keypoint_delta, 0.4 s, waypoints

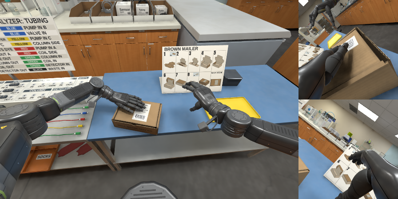R 188 422 396, -26 75 61, -28 -67 69, 96, tips 15 -12 123, 21 106 124, 4 106 126, -13 107 122, -28 104 102. L -120 562 420, 29 95 -5, -94 30 17, 27, tips 55 -104 75, 27 -142 100, 4 -150 106, -17 -142 101, -40 -123 85. Base. Head -3 46. Camera 1399, 0 74 67, 100 0 0

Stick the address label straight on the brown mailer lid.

R499500500500497504503503498t500500501i500500500m500500500r500500500l500500500 L519499498498500499490504501t500500500i500499499m499508508r500498497l500500500 B500500500 E499500
